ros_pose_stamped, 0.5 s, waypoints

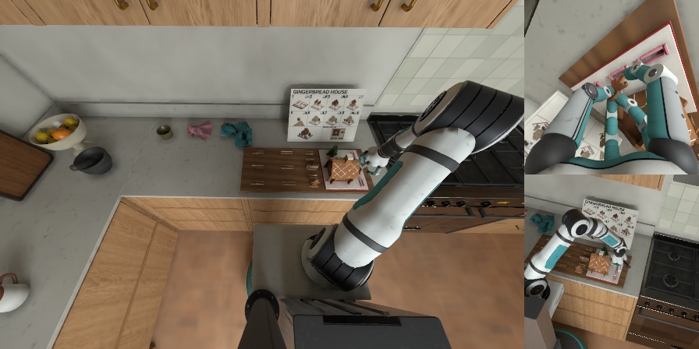R 527 -342 99, 24 -1 -97, 2 100 -1, 4, tips 0 -7 145, 41 -13 147, 6 10 143, -6 10 143, -37 -12 147. Camera 10 185 851, 51 1 -86, 1 -100 0
pose: {position: {x: 0.5275, y: -0.3421, z: 0.0993}, orientation: {x: 0.008, y: 0.993, z: -0.004, w: 0.121}}
gripper: {position: 0.0038}
thumb: {thumb_x: 0.0000, thumb_y: -0.0070, thumb_z: 0.1450}
index: {index_x: 0.0406, index_y: -0.0132, index_z: 0.1471}
middle: {middle_x: 0.0061, middle_y: 0.0096, middle_z: 0.1431}
ring: {ring_x: -0.0061, ring_y: 0.0096, ring_z: 0.1434}
little: {little_x: -0.0367, little_y: -0.0119, little_z: 0.1468}

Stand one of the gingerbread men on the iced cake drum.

pose: {position: {x: 0.5282, y: -0.3393, z: 0.0835}, orientation: {x: 0.009, y: 0.993, z: -0.030, w: 0.112}}
gripper: {position: 0.0000}
thumb: {thumb_x: 0.0000, thumb_y: 0.0062, thumb_z: 0.1358}
index: {index_x: 0.0407, index_y: -0.0131, index_z: 0.1471}
middle: {middle_x: -0.0005, middle_y: -0.0003, middle_z: 0.1357}
ring: {ring_x: 0.0002, ring_y: 0.0000, ring_z: 0.1366}
little: {little_x: -0.0366, little_y: -0.0124, little_z: 0.1468}
